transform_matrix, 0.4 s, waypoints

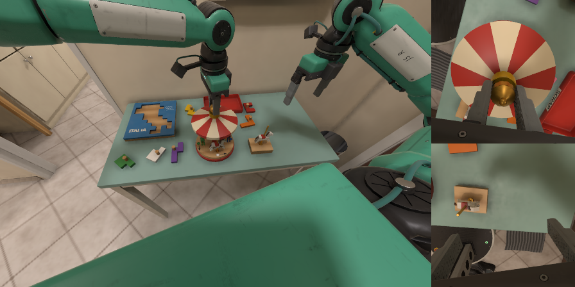R 385 -431 239, 0 0 -100, 0 -100 0, 110. L 467 -161 212, 0 0 -100, 100 -5 0, 28. Camera 123 -30 516, 55 -22 -81, -37 -93 0
right matrix: 1.000 0.000 -0.002 0.385 0.000 -1.000 0.002 -0.431 -0.002 -0.002 -1.000 0.239; gripper: 0.110
left matrix: 0.052 0.999 -0.004 0.467 0.999 -0.052 -0.002 -0.161 -0.002 -0.004 -1.000 0.212; gripper: 0.028

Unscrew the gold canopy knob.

right matrix: 1.000 0.000 -0.001 0.385 0.000 -1.000 0.001 -0.431 -0.001 -0.001 -1.000 0.239
left matrix: 0.053 0.999 -0.001 0.467 0.999 -0.053 -0.001 -0.160 -0.001 -0.001 -1.000 0.211; gripper: 0.024
